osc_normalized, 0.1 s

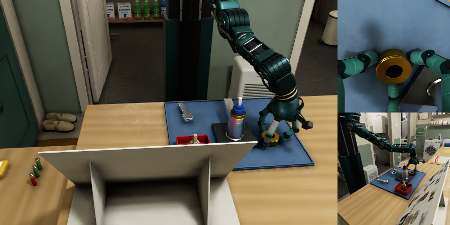R 645 108 910, -4 -16 -99, -24 -96 16, 57, tips 0 -36 152, 32 18 152, -33 19 152. Base. Camera 1336 -332 1546, -80 13 -58, 16 99 0

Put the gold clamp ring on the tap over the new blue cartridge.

[0.000, 0.000, 0.000, 0.001, -0.004, -0.005, 0.54, 0.000, 0.017, 0.000, -0.015, -0.009, 0.000, 0.015, -0.009, 0.000, 0.000, 0.000, 0.000]
